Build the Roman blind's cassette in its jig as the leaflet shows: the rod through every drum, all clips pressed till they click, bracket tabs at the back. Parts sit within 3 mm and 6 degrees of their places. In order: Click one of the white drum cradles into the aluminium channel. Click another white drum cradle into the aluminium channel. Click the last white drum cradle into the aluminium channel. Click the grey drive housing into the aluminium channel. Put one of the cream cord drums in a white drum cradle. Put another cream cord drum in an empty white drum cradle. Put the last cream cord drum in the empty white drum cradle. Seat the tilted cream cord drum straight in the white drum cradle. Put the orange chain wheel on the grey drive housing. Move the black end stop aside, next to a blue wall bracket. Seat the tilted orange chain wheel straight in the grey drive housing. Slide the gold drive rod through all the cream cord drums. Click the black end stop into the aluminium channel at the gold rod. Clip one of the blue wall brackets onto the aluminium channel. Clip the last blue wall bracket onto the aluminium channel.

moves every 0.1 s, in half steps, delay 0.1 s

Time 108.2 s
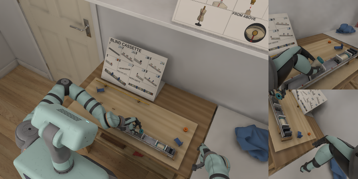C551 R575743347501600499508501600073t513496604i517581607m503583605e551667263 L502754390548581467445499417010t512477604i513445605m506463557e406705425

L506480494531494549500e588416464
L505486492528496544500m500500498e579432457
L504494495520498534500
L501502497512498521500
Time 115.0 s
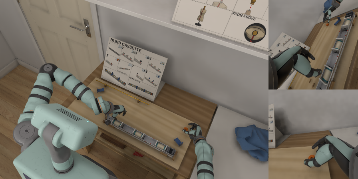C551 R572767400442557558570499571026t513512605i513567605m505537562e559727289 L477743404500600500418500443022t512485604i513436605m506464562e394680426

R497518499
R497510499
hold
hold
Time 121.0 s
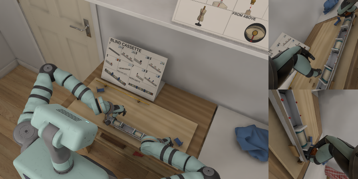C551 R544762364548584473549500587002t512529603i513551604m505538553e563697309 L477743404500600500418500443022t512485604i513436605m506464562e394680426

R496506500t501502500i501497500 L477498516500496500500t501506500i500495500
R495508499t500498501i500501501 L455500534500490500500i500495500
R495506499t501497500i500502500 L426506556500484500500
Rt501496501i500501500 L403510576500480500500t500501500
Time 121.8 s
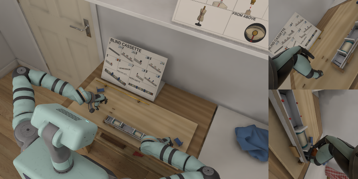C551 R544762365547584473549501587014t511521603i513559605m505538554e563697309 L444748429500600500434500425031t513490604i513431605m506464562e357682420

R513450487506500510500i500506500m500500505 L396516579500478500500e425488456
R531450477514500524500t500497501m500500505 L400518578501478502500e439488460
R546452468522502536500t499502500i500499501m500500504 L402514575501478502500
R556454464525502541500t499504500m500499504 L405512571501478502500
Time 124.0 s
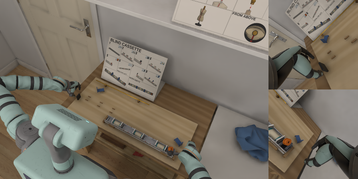C551 R561746355501600500549500587024t513514605i513564606m505536562e556676265 L406757458500600499458500409030t513490604i513431605m506464562e336680406

L498526501
L500522500
L502514499
L500508500
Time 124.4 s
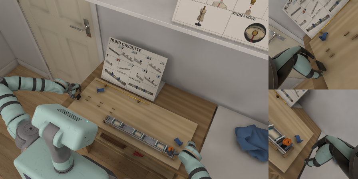C551 R561747355501600500549500587024t513514605i513564606m505536562e556676265 L406763458499600500459499409030t513490604i513431605m506464562e338683408

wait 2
L499498498
hold
L499498498t500496500i500503500
L498502497t500491500i500508500
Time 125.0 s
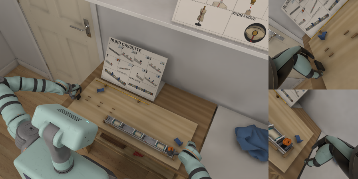C551 R561746355501600500549500587024t513514605i513564606m505536562e556676265 L406765458499600500459499409030t513490604i513431605m506464562e338683409

L498508497t500487500i500512500
Lt500495500i500506500
Lt500495499i501505499
Lt501489497i502511497m500500498
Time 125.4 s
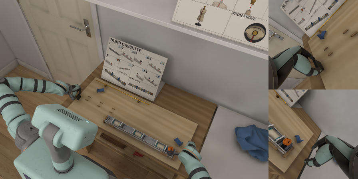C551 R561746355501600500549500587024t513514605i513564606m505536562e556676265 L406766458499600500459500409018t513482604i513440605m506464562e338684409

L499496498t501482495i502517495m500500497
L499484498
L501470497t501483495i502517495m500500497
L507458500t501483496m500500497
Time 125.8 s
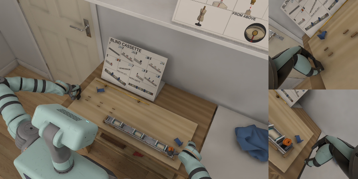C551 R561747355501600500549500587024t513514605i513564606m505536562e556676265 L406764458499600500459500409015t513480604i513441605m506464559e338683408

L519452508500502500500
L550456521500506500500m500500497
L579466535500510500500e553500543
L586476539500512500500e565504547
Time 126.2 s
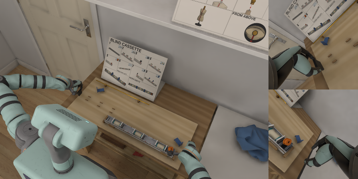C551 R561746354501600500549500587024t513514605i513564606m505536562e556676265 L414755462499600500456499410015t513480604i514441605m506464556e344682413

L577482536502512499500t502483495m500500498e564504541
L545498520502508499500e543510526
L513508506
L499506498m500499499
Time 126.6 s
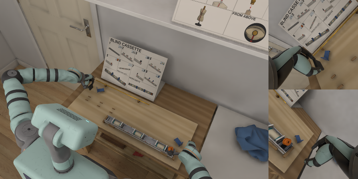C551 R562747355501600500549500587024t513514604i513564606m505536562e556675265 L427754468499600499450499414015t513480604i514441605m506463554e352683418

hold
hold
L500498500
L500502500
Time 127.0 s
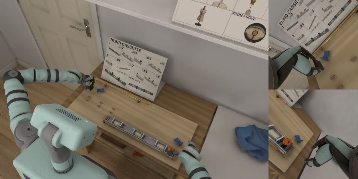C551 R561746355501600500549500587024t513514605i513564606m505536562e556675265 L427754468500600500450500414016t513480604i514441605m506463553e352683418

L496518500498496501500
L494534501496494500500
L497538499
L499534498
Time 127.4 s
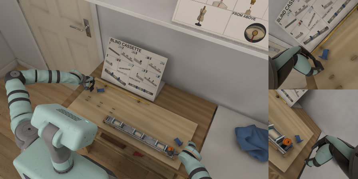C551 R561747355501600500549500587024t513514605i513564606m505536562e556675265 L427760469499600498452498412016t513480604i514441605m506463553e354686420

L499524498
L500514500
L499508498t503483495
L499506498
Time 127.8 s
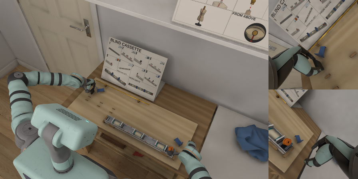C551 R561747355501600500549500587024t513514605i513564606m505536562e556675265 L427765469499600498452498412016t513480604i514441605m506463553e355689420

L499502498
hold
hold
R482496509491500489500t500498500i500502500 Lt501487497i501513497
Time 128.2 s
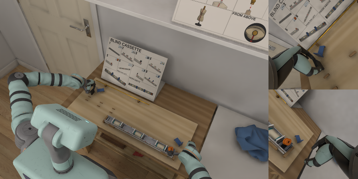C551 R561746355501600500549500587024t513514605i513564606m505536562e556675265 L427766469500600498452498412016t514480604i514441605m506463553e355689420

R460496519483500475500 Lt500496499i500505499
R441496533476500460500 L500498500t500501500i500499500
R430494542470502450500e540550646 Lt500501500
R432496545472500449500e525546671 L498496501t500501500i500498500
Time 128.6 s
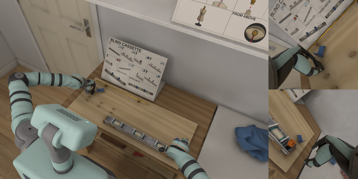C551 R554746358518598488549501587026t513512604i513566606m505536562e561680276 L427766469499600498452498412017t514481604i513440605m506463553e355689420

R443502541475498454500e504534663 L497492499t500502500i500498500
R462508523484498470500 L497478499t500507500i500494500m500500501
R484510508 L498462497t499508500i500492500m500501505
R496506498 L500450493i500495500m500500505
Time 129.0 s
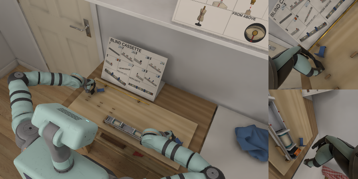C551 R544747366547584473549500587026t513512604i513566606m505536562e563688307 L427765470500600498452498412022t514484604i513437605m506463553e355688420

R500502496 L500442488500506500500i500497500m500500505
L486430473500522500500m500500505
R499498498 L475424459502534499500
L479452464502530499500m499500503
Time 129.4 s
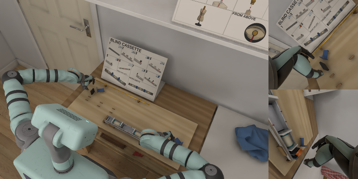C551 R543748366548584473549500587026t513512604i513566606m505536562e563689308 L425750465500600499443499418030t513490604i513431605m506463560e346680414

L487486478500518500500
L494498490500508500500
hold
hold
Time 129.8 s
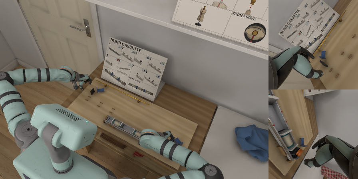C551 R543748366548584473549500587026t513512604i513566606m505536562e563689308 L422746461500600500433500426031t513490604i513431605m505463562e344679412

L501498497
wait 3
R501496497
hold
hold
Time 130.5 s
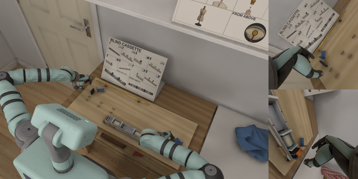C551 R543748366548584473549500587026t513512604i513566606m505536562e563688308 L423747461500600500433500425031t513490604i513431605m505463562e344680412

hold
R500514496
R501530495
R502536496
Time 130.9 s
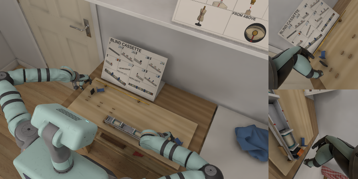C551 R544752366548584473549500587026t513512604i513566606m505536562e563691308 L423747461500600500433500425031t513490604i513431605m505463562e344680412

R502536496501500502500
R501526497
R498516497
R498506497
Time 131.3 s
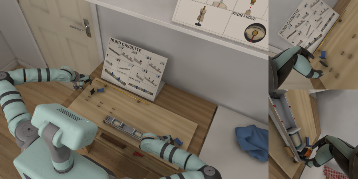C551 R544758365547584473549500587026t513512604i513566606m505536562e563694308 L423747461500600500433500425031t513490604i513431605m505463562e344680412

hold
R499498498
hold
Rt500503500i500497500
R501500497t500509500i500491500
R501502497t500512500i500487500
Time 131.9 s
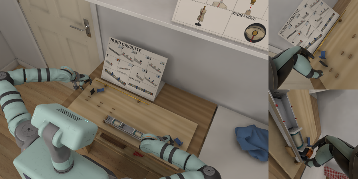C551 R544759365547584473549500587024t513513605i513565606m505536562e563695309 L423747461500600500433500425031t513490604i513431605m505463562e344680412

R499502498t499512500i500488500
Rt500504500i500493500
Ri500495498
R501496497t502508497i502490496m500500498
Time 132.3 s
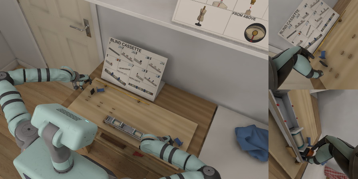C551 R544759365547584473549500587012t512521605i512555606m505536562e563696309 L423747461500600500433500425031t513490604i513431605m505463562e344680412

R501492497t502515495i503485494m500500497
R501488497501500502500t502518494i503485495
R502488496506500510500t501517495m500500497
R503488493513500522500m500500497
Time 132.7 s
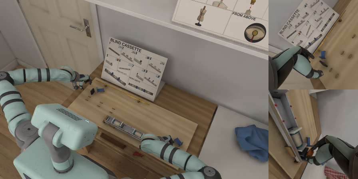C551 R544758365546585474549501587010t513522604i514554605m505537559e563695308 L423747461500600500433500425031t513490604i513431605m505463562e344680412

R504490491518500531500
R506492490520502534500m500500497
R507494491522502536500
R508494493522500536500
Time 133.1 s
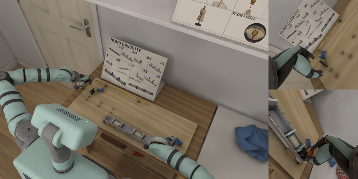C551 R544757364521597488550500587010t512522604i514554605m505537556e564690291 L423747461500600500433500425031t513490604i513431605m505463562e344680412

R506494494517500529500t502516495i501485495m500500498
R503496493512500521500
R501498495507500512500
Rm500501499
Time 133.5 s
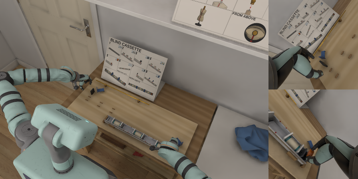C551 R545757364505600497550500587010t513522604i513554605m506537554e563687282 L423747461500600500433500425031t513490604i513431605m505463562e344680412

hold
hold
R498500501502500503500
R497504502505500504500
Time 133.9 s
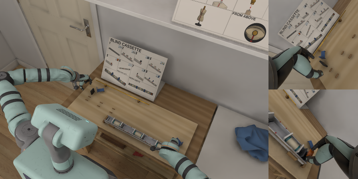C551 R545757364503600498550501587010t513522604i513554605m506538553e563687281 L423747461500600500433500425031t513490604i513431605m505463562e344680412

R497502502504500502500
R497500499
hold
R499498498
hold
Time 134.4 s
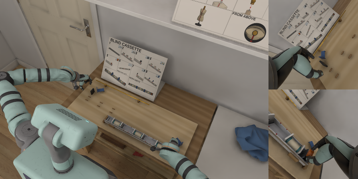C551 R544758364502600499550500587010t513522604i513554605m506538553e563687281 L423747461500600500433500425031t513490604i513431605m505463562e344680412

hold
R501498497506500510500
R503500498511500519500
R505502497512500521500
R504504495512500521500
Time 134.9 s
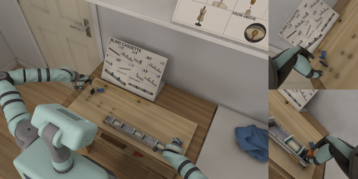C551 R545758364493600504550500587010t513522604i513554605m506538553e563686278 L423747461500600500433500425031t513490604i513431605m505463562e344680412

R503508498511500519500
R503510498509500515500
R502514496506500510500
R501516497504500507500
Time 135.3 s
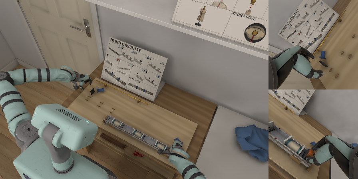C551 R545761364480597512550500587010t512522604i513554605m506538553e562686274 L423747461500600500433500425031t513490604i513431605m505463562e344680412

R499510498
R499500498
Rt503515496
hold
hold
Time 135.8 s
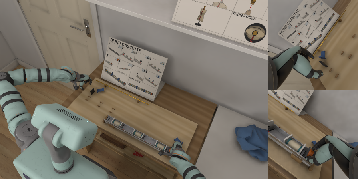C551 R545763364478597513550500587011t513522604i513554605m506538553e562687274 L423747461500600500433500425031t513490604i513431605m505463562e344680412

hold
Lt499501501i500499501m500500501
Lt499505501i501494501m500500510
Lt500512501i502487501m499492527
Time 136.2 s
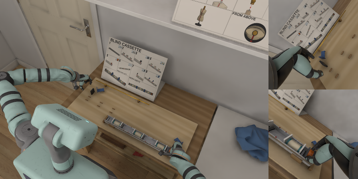C551 R545763364478597513550500587011t513522604i513554605m506538553e562687274 L423747461500600500433500425033t513492605i513429606m505464565e344680412

Lt500516499i504486500m499468540
Lt500515498i504486498m499450532
Lm500455516
Lm500477502
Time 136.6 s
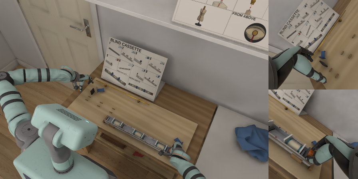C551 R545763364478597513550500587011t513522604i513554605m506538553e562687274 L423747461500600500433500425075t513508604i517413605m503428605e344680412

Lm500490499
hold
hold
R499500498t501508498i501492498 L508504521500496500500t500495501i500506501m500507500
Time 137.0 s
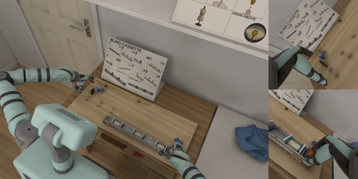C551 R545763364478597513550500587011t513522604i513554605m506538553e562687274 L423747461500600500433500425081t512510603i518412604m504411605e344680412

Rt500499500i500499500 L520512549500490500500t500490501i500511501m500512500e540506528
Ri500501500 L532524577500484500500t500486501i500511500m500512500
Rt500498500i500502500 L542530598502480499500t500487500i500507499m500512500
R499498498t500499500i500503500 L545534599502480499500t500489500i500507499m500512500
